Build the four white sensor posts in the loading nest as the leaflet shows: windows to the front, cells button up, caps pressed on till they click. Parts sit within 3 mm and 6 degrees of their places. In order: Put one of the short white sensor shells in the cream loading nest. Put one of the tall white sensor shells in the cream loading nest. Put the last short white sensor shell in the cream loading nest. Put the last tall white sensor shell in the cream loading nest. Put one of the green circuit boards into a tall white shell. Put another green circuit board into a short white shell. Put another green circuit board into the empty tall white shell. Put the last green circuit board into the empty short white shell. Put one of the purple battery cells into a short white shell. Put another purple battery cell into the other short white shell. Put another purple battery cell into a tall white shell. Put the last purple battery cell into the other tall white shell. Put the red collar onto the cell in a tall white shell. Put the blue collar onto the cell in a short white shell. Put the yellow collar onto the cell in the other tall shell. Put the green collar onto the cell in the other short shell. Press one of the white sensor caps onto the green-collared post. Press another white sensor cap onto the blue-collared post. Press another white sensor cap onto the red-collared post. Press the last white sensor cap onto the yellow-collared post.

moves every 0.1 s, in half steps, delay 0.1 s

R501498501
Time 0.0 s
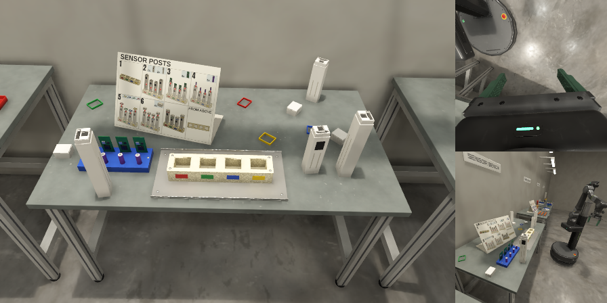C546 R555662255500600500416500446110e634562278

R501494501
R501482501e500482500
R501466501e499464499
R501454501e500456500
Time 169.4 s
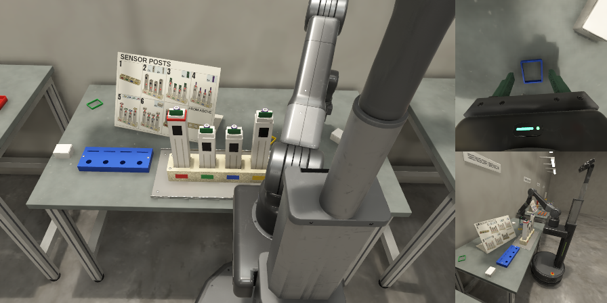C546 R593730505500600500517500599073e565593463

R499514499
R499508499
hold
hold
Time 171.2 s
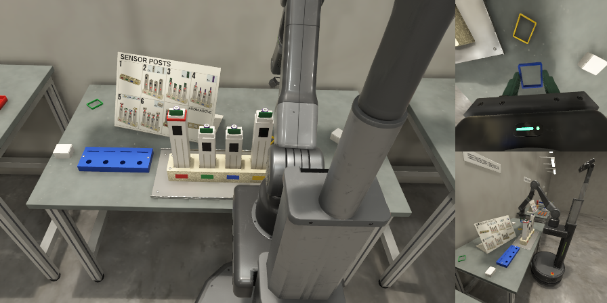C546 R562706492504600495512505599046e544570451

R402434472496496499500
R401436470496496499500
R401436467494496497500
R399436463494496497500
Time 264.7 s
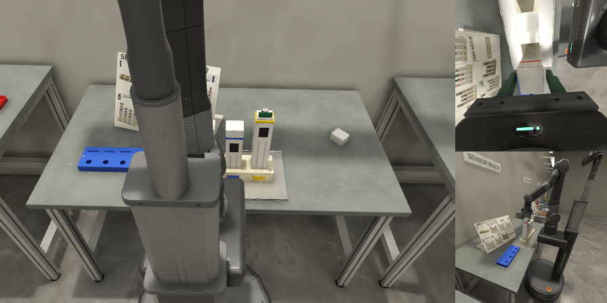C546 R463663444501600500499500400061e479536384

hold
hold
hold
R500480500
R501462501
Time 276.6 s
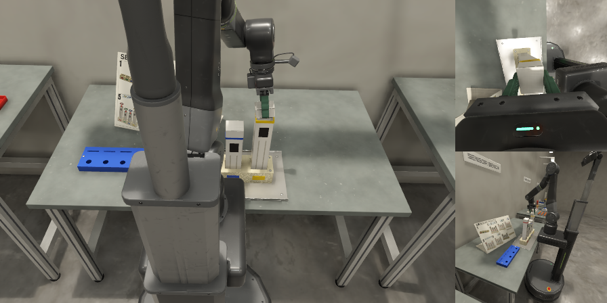C546 R530661444513597480500480402046e489538401

R506504494499500513500
R503506497499500524500
R501506499510504518500
R499506496521506507500
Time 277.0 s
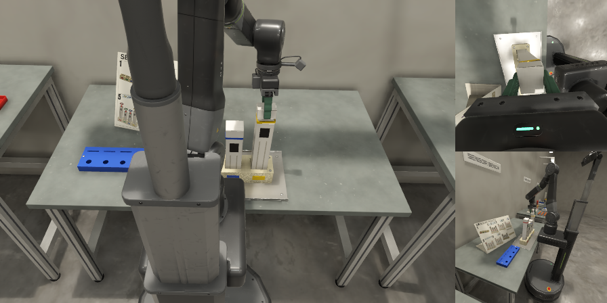C546 R531661444501598482501482402046e492539402

R496504493524504501500
R497502497523502500500
R499502501516500498500
hold
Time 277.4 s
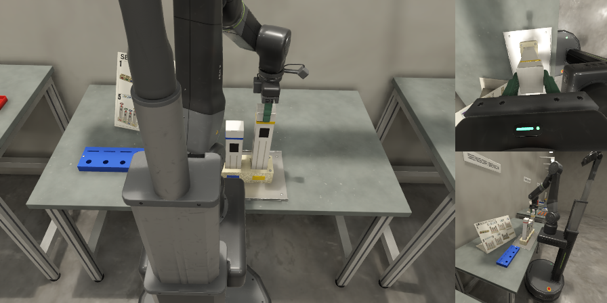C546 R531662443500600499499499400046e490537395

hold
R500502500
R500506500
R499508501
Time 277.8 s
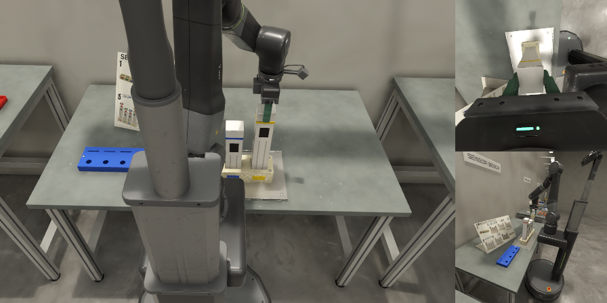C546 R531662443500600500499500400046e490537394

R499508501
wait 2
R500504500
R500502500500500500514
hold
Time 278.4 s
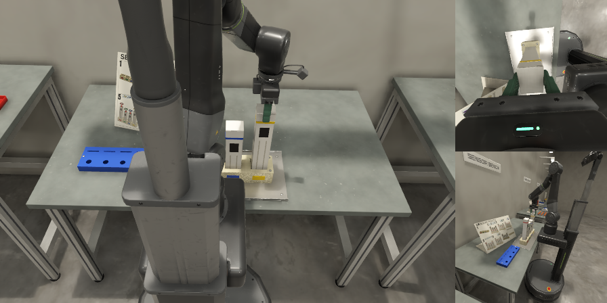C546 R531663444500600500499500400046e490537394

hold
hold
R499498499
hold
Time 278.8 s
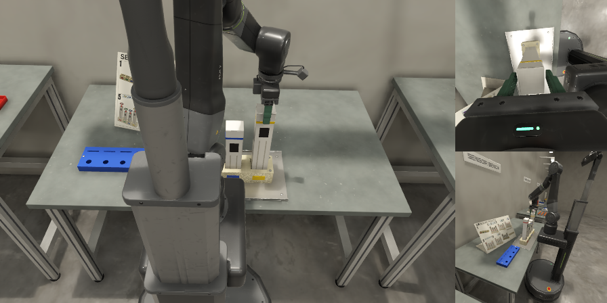C546 R531663444500600500499500400060e490537395

hold
hold
R499482499
R499462499500500500540
R501438501500500500540
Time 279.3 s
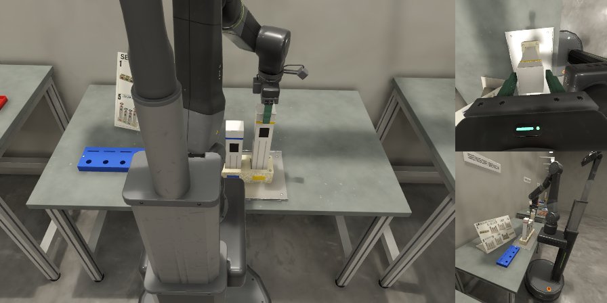C546 R531661444500600500499500400060e489537393

R503420503500500500540
R501418501500500500540
R500426500500500500522
R499446499
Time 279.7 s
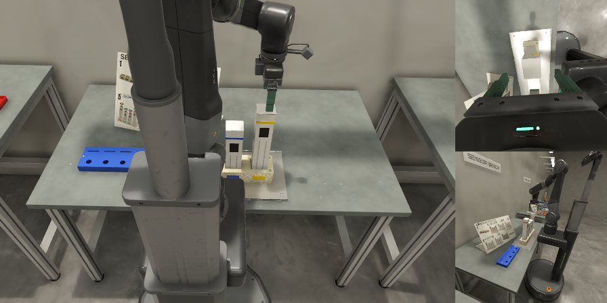C546 R531645444500600500499500400100e484536382

R499466499
R499484501
R499496501
hold
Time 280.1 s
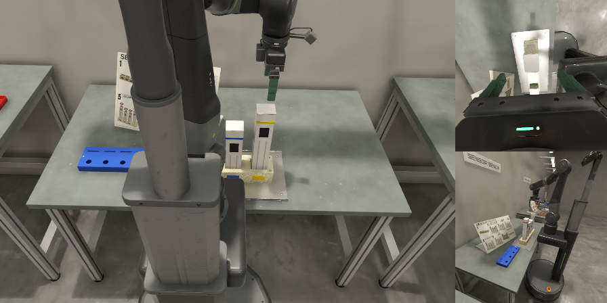C546 R531637444500600500499500400110e482536378

hold
hold
hold
hold
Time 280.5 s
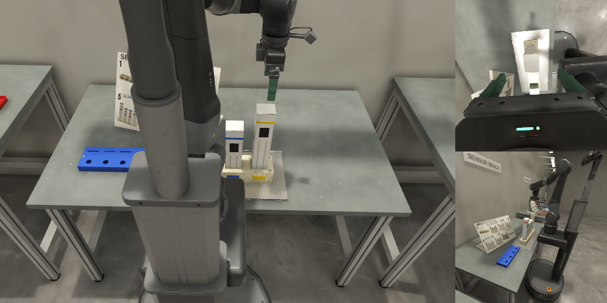C546 R531637444500600500499500400110e482536378

hold
hold
hold
hold
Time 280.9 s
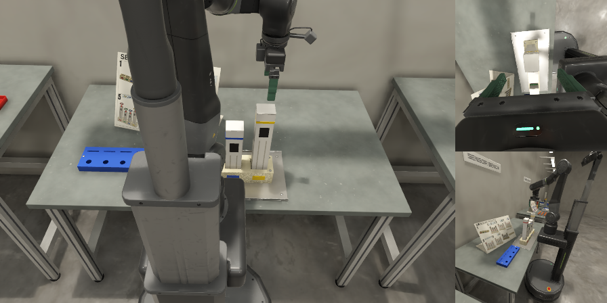C546 R531637444500600500499500400110e482536378

done
